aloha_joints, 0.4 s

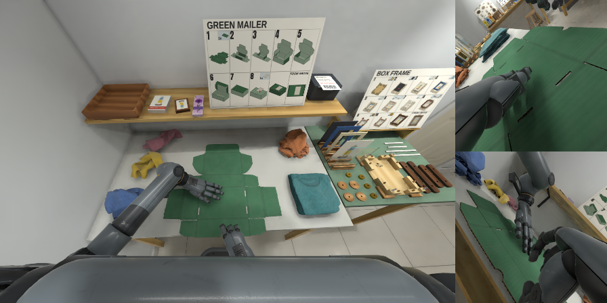R joints -40 34 -55 110 -104 -33 96, 221 -12 49, 48 5 -87, 78 43 46, 17, tips 18 23 108, 26 69 109, 6 44 75, -13 40 67. L joints 2 29 -27 99 64 -74 -75, 404 135 -17, 1 -4 -100, 12 99 -4, 30, tips 58 -103 74, 34 -144 95, 6 -156 97, -22 -145 96. Torso joints 768. Base. Head 0 53. Camera 123 -1 715, 60 0 -80, 0 -100 0
[0.030, 0.506, -0.467, 1.734, 1.119, -1.289, -1.310, 0.32, 0.058, -0.103, 0.074, 0.034, -0.144, 0.095, 0.006, -0.156, 0.097, -0.022, -0.145, 0.096, -0.695, 0.590, -0.968, 1.919, -1.815, -0.583, 1.674, 0.18, 0.018, 0.023, 0.108, 0.026, 0.069, 0.109, 0.006, 0.044, 0.075, -0.013, 0.040, 0.067, 0.768, 0.000, 0.000, 0.000, 0.000, 0.926]

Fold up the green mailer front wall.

[0.038, 0.507, -0.492, 1.727, 1.075, -1.291, -1.286, 0.16, 0.058, -0.103, 0.074, 0.034, -0.141, 0.098, 0.006, -0.139, 0.114, -0.022, -0.144, 0.098, -0.614, 0.588, -1.046, 1.801, -1.971, -0.679, 1.836, 0.18, 0.018, 0.023, 0.108, 0.026, 0.070, 0.109, 0.006, 0.044, 0.075, -0.013, 0.040, 0.067, 0.768, 0.000, 0.000, 0.000, 0.000, 0.926]
